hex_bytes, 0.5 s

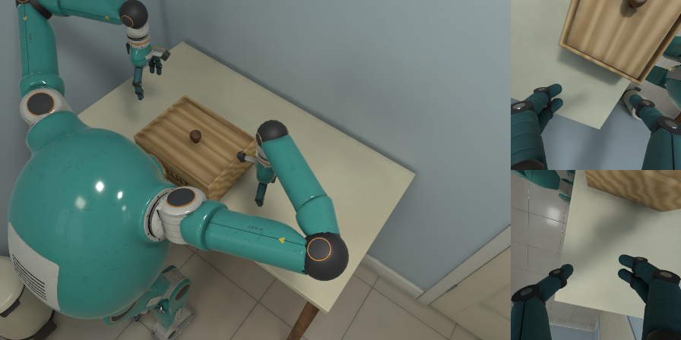R 81 943 588, 0 100 1, 30 -1 95, 65, tips 0 -42 145, 12 41 146, -12 41 146. L -278 885 928, 0 100 0, -25 0 -97, 99, tips 0 59 146, 12 -57 147, -12 -57 147. Base. Camera 1135, 5 82 57, 100 -6 0

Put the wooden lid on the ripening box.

8008008008008008007AA8008008008008008008008008005646AA7F18137FE697374800800800800800800800800800800800800
